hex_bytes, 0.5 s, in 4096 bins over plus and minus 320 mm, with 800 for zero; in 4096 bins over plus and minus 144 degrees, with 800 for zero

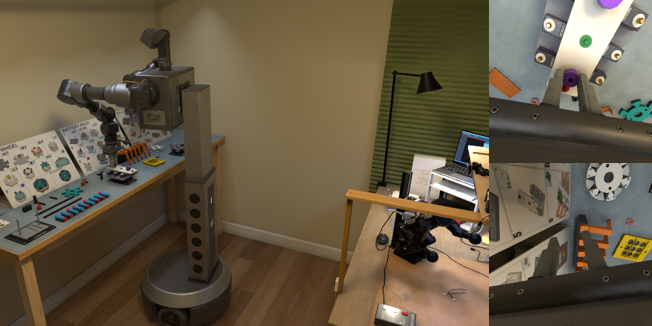R -713 707 2515, 0 100 0, 99 0 -17, 34. L -727 809 2059, 0 100 0, -28 0 -96, 22. Base. Camera 900, 0 36 93, 100 0 0

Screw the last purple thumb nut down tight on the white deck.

800800800800800800B058047FF8017FE8005AAA94800800800
